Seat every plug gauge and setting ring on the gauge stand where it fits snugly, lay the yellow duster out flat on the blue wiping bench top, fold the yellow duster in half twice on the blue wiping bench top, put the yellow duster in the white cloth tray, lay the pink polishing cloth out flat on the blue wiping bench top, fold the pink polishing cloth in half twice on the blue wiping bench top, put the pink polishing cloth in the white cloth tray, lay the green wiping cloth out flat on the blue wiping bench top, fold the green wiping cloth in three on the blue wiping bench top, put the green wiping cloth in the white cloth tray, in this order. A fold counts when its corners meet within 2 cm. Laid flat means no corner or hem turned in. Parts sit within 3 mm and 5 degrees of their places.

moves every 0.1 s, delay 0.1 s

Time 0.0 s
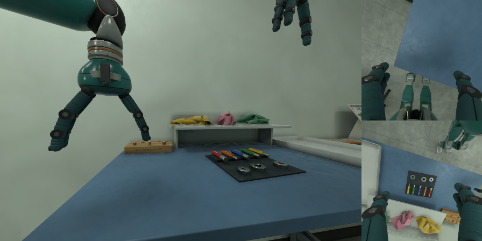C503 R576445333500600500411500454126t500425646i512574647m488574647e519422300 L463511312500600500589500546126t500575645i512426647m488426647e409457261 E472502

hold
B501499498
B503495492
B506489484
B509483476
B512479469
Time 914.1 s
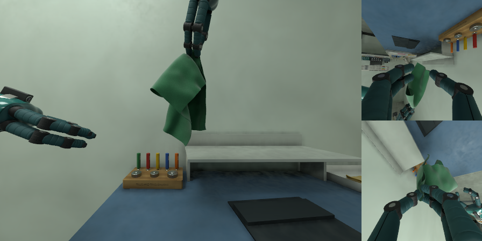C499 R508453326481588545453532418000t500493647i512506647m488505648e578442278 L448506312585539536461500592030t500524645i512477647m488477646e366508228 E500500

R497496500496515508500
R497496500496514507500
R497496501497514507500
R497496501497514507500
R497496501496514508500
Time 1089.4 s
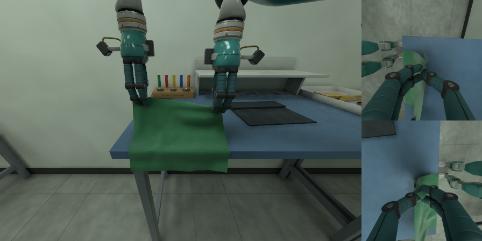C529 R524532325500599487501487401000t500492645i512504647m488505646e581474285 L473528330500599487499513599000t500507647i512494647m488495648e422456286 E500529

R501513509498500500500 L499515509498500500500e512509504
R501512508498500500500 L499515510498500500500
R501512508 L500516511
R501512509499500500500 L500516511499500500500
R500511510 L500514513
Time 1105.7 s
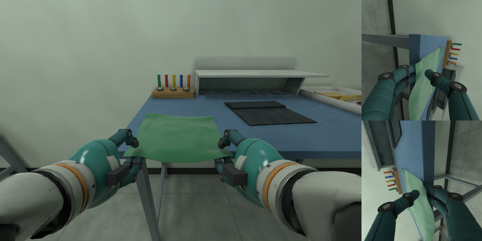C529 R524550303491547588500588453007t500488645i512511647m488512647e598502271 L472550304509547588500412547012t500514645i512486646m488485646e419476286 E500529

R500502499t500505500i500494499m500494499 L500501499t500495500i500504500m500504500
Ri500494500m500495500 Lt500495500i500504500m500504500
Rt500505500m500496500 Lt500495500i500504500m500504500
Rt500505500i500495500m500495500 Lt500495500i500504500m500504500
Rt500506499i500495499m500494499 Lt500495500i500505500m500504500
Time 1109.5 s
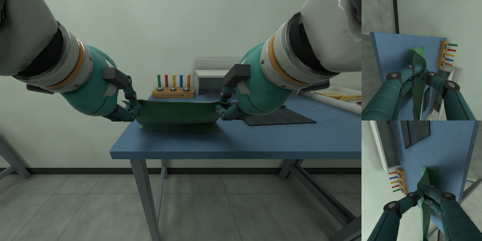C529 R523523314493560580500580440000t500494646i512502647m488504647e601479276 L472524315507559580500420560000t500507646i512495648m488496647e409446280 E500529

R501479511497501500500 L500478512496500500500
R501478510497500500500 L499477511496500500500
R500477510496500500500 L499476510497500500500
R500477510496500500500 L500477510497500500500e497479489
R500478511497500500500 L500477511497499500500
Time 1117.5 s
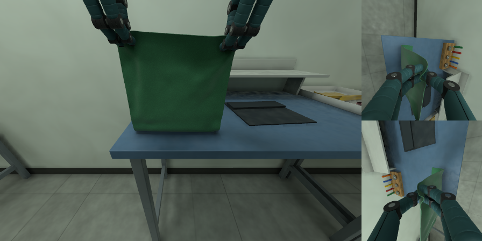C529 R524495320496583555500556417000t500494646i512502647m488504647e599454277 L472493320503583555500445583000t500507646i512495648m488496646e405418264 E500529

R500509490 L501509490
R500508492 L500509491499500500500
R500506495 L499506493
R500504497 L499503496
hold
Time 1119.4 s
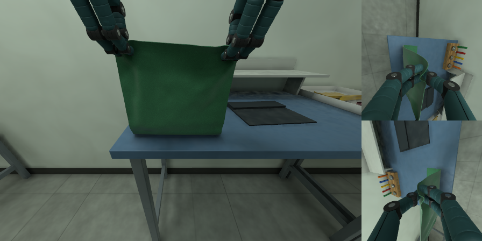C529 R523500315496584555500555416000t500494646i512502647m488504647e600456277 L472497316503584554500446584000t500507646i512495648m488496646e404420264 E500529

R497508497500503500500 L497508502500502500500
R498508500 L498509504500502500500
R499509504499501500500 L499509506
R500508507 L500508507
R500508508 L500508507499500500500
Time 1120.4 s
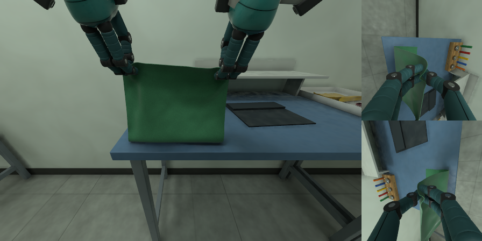C529 R522509320499585553497553415000t500494646i512502647m488504647e597461278 L472506322505584553503447584000t500507646i512495648m488496646e405425269 E500529

R500507508 L499506509
R501508508499500500500 L499507508
R501507508 L499507508
R500508508 L500508508499500500500
R500508508 L500508508
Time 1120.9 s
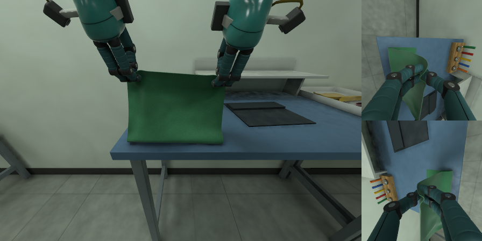C529 R523512324499585552497552415000t500494646i512502647m488504647e596463278 L471510326505585552504447585000t500507646i512495648m488496646e406428271 E500529

R501509508 L500508508
R502508508499500500500 L500507508
R502507507 L500507507
R501505505 L500506506
R500503503 L499503504
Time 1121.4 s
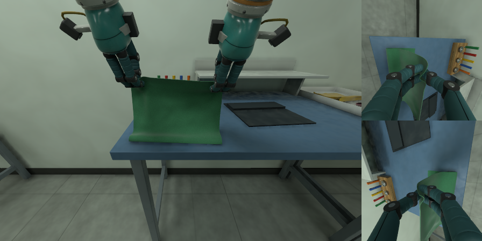C529 R523517328499586552497551414000t500494646i512502647m488504647e596465279 L472514331505585552504448585000t500507646i512495648m488496646e408430274 E500529

hold
hold
L500500499499500500500
hold
R501500500
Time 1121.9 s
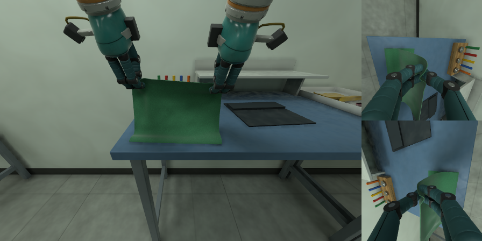C529 R523517329499586552497552414000t500494646i512502647m488504647e596465279 L472515331505586551504449586000t500507646i512495648m488496646e408431274 E500529

hold
hold
R500497497 L499497498
R499494495 L499495495501500500500
R499492493 L500492492
R500493492501500500500 L500491491
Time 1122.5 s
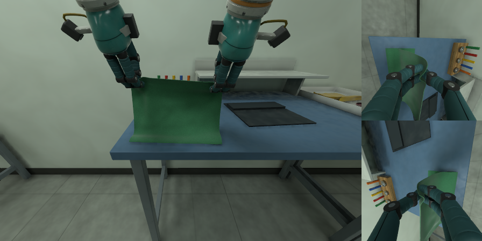C529 R523516328499586552497552414000t500494646i512502647m488504647e596464278 L471513330505585552504448585000t500507646i512495648m488496646e407430273 E500529

R500492491 L500490491
R499490490 L499491490501500500500
R499490491 L499490490
R500491491501500500500 L500490491
R500491491 L500491491
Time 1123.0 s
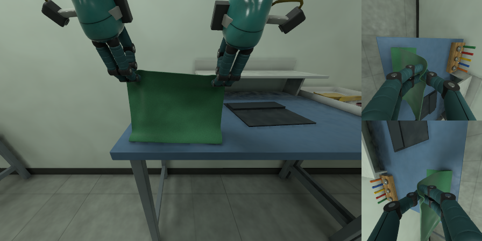C529 R522511323499585553497553415000t500494646i512502647m488504647e597462278 L471508325506585553504447585000t500507646i512495648m488496646e405427270 E500529

R500490491 L500492491501499500500e499491495
R499490491 L500491490
R500491490501500500500 L500491491
R500487491 L500488492501500500500
R501490492 L500490492
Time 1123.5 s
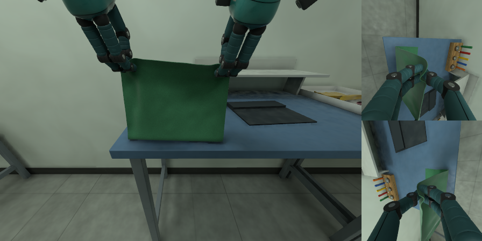C529 R522506318498584554497554416000t500494646i512502647m488504647e598459279 L471503320505584554502446584000t500507646i512495648m488496646e404423267 E500529

R500490495 L500489495
R500489498 L500487497
R500487500 L500487499
R500488500 L500489500
R500496503 L500496504
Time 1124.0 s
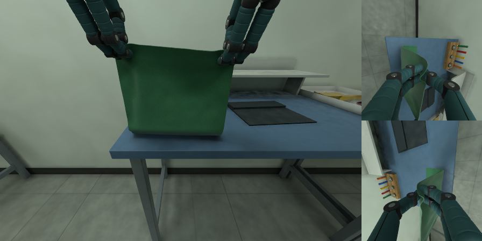C529 R522500316498584554497554416000t500494646i512502647m488504647e598456278 L471497317505584554503446584000t500507646i512495648m488496646e403420263 E500529

R500505507 L500505507499500500500
R500510509499500500500 L500511509
R501511509 L500511509499500500500
R501510509499500500500 L500510508
R500509509 L500509508
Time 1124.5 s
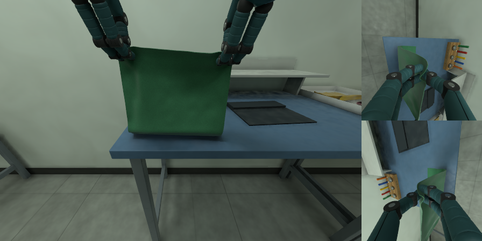C529 R522502319498584554497554416000t500494646i512502647m488504647e598457278 L471499321505585553503447585000t500507646i512495648m488496646e403422265 E500529

R500510509 L500509509
R501510509 L500509509499500500500
R501510510499500500500 L500509509
R501509509 L500509509
R501510508 L500511509e505504505
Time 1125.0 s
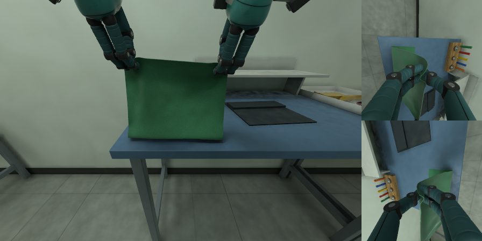C529 R523508325498585552497552415000t500494646i512502647m488504647e597461279 L471505326505585552503448585000t500507646i512495648m488496646e405426269 E500529

R501509508 L500510509500500500500
R501509509 L500510509
R500510509499500500500 L499511509499500500500
R499508509 L499508509
R499507507 L500506507
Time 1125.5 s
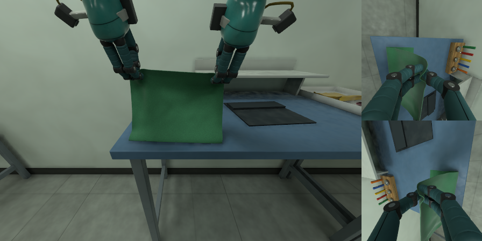C529 R523513329498586552497552414000t500494646i512502647m488504647e596464279 L471510330505586552503448585000t500507646i512495648m488496646e407428272 E500529

L500504503
hold
hold
hold
hold
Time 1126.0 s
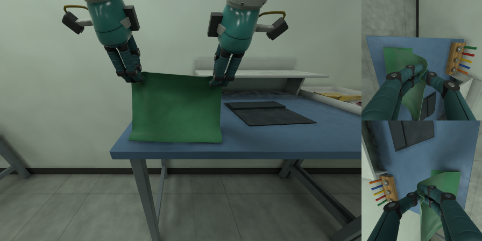C529 R523514330498586552497552414000t500494646i512502647m488504647e596465280 L471512332505586552503448586000t500507646i512495648m488496646e408430273 E500529

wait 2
R501502501 L500502502
R501505503 L500504503499501500500
R500509504499501500500 L499507504
R499510504 L499508505499501500500
R499509504499501500500 L499509506
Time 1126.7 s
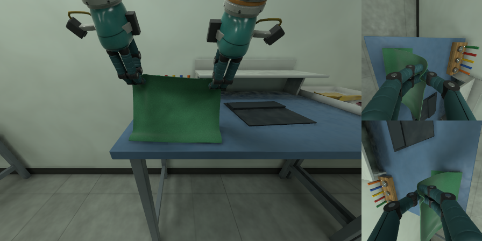C529 R523517332498586551496551414000t500494646i512502647m488504647e595467280 L471515334506586550504449586000t500507646i512495648m488496646e408431274 E500529

R499509504499501500500 L499509506499501500500
R499509505499501500500 L499509506
R500509506 L499509507499500500500
R501508507499500500500 L500508507499500500500
R501508507 L501508507499500500500
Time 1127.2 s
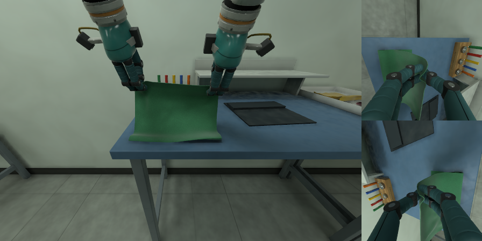C529 R522522335499587549495549413000t500494646i512502647m488504647e593469281 L471519337506587549505451587000t500507646i512495648m488496646e409435276 E500529

R500508507499500500500 L501508508499500500500
R500508507499500500500 L501508508499500500500
R500507507499500500500 L500507507499500500500
R500507506499500500500 L500507506
R500508501 L500507502
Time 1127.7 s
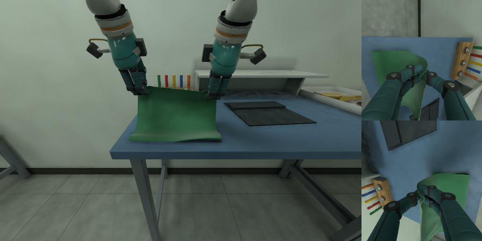C529 R522526338499588548495548412000t500494646i512502647m488504647e592471281 L471523341506588547505453588000t500507646i512495648m488496646e411437278 E500529

R500508496 L499508497
R500507494501500500500 L500508494501500500500e500499500
R500507494 L500507493
R500508493501500500500 L500507492501500500500
R499507493 L500508492
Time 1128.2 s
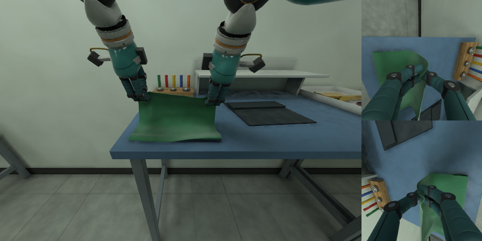C529 R522530336499588548495548413000t500494646i512502647m488504647e592473281 L471527339506588548505452587000t500507646i512495648m488496646e412438279 E500529

R500508493501500500500 L500508492501500500500
R500508493 L500508492
R500507494501500500500 L500507493501500500500
R500505496 L500506495
R500504497
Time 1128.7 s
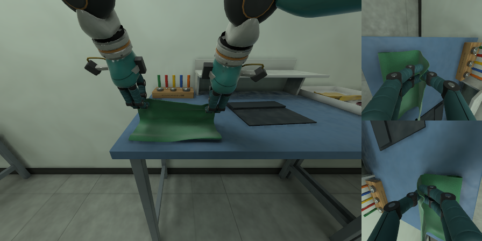C529 R522534333499587550495550414000t500494646i512502647m488504647e594476281 L471531335506587550505450586000t500507646i512495648m488496646e411440279 E500529

hold
L500500500
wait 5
R500499498 L499500498
R500499496 L499500496
R500498495501500500500 L499499493501500500500
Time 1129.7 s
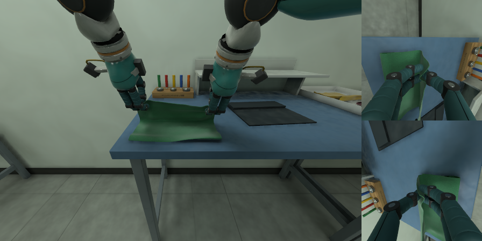C529 R522534332499587550495550413000t500494646i512502647m488504647e594476280 L471532334506587550505450587000t500507646i512495648m488496646e410441279 E500529

R500498493 L499499492
R500499492501500500500 L499500492501500500500
R500500493 L499501492
R500501494 L499502492501500500500
R500502494501500500500 L500503493
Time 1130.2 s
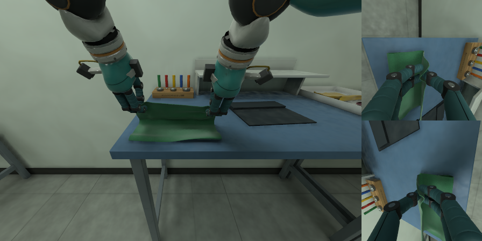C529 R522534328499586551495551414000t500494646i512502647m488504647e595476280 L471532330506586551505449586000t500507646i512495648m488496646e409440278 E500529

R500504494 L500505494501500500500
R499504495501500500500 L499507494
R499505496501500500500 L499507494501500500500
R499505496501500499500 L499507494
R500505495501500499500 L499507494501500500500
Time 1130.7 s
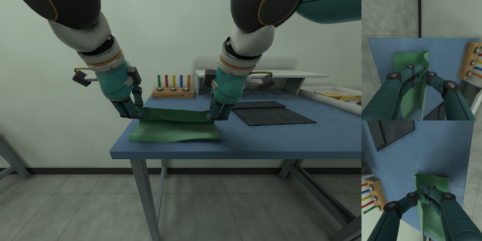C529 R522536325499585553495553415000t500494646i512502647m488504647e595477280 L471534326506585553505447585000t500507646i512495648m488496646e408442278 E500529

R501505495501500500500 L499506494501500500500
R501504497 L499505495
R501503498501500500500 L499504496501500500500
R500502498
hold
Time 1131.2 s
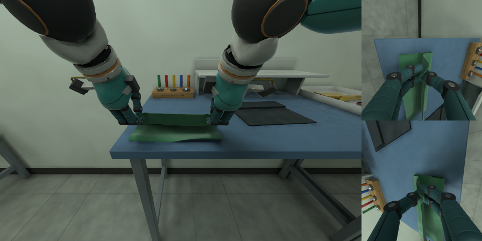C529 R522538323499584554496554416000t500494646i512502647m488504647e595479279 L470537324506584554505445584000t500507646i512495648m488496646e407445279 E500529

hold
hold
hold
hold
R500502500 L500502500
R500504500 L500505499
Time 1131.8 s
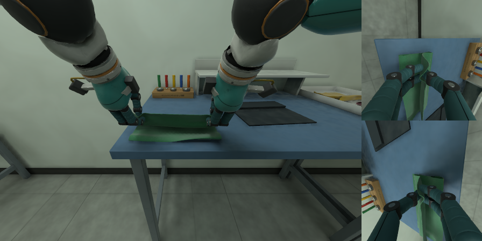C529 R522538323499584555496554416000t500494646i512502647m488504647e595479279 L470537324506584554505445584000t500507646i512495648m488496646e407445279 E500529

R500505499 L500508498
R500505498 L501508498
R500506498 L501509498
R500506499 L500509498
R500505499 L499507499
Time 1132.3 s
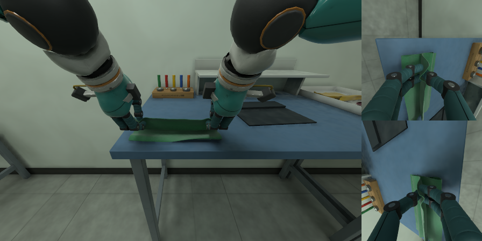C529 R522541323499584555496554416000t500494646i512502647m488504647e595481279 L471542323506584554505446584000t500507646i512495648m488496646e408448280 E500529

R500504499 L499505500
L499503500
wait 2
Ri500488494m500488494 Lt500483491i500514493m500511495
Rt500509494i500494496m500494496 Lt500490494i500508496m500506497
Rt500497498i500507499m500506499 Lt500503498i500496498m500495499
